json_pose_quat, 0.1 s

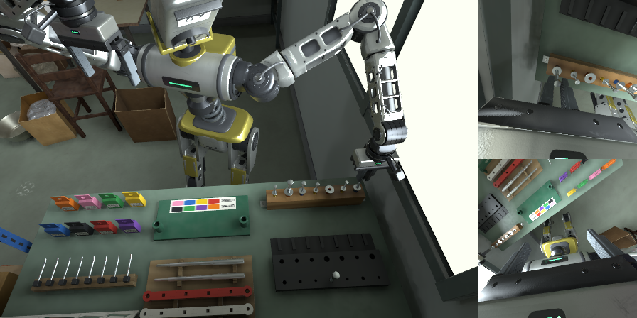R 275 -51 544, 0 0 -100, 0 -100 0, 110. L 97 569 149, 0 0 -100, 38 -93 0, 14. Base. Camera 634 390 881, -54 -24 -81, -33 94 -6
{"right": {"position": [0.275, -0.051, 0.544], "rotation": [0.000, -1.000, 0.002, 0.001], "gripper": 0.110}, "left": {"position": [0.097, 0.569, 0.149], "rotation": [0.000, -0.981, -0.191, 0.000], "gripper": 0.014}, "base": [0.000, 0.000, 0.000]}

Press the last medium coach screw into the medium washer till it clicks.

{"right": {"position": [0.274, -0.051, 0.544]}, "left": {"position": [0.097, 0.569, 0.148], "gripper": 0.000}}
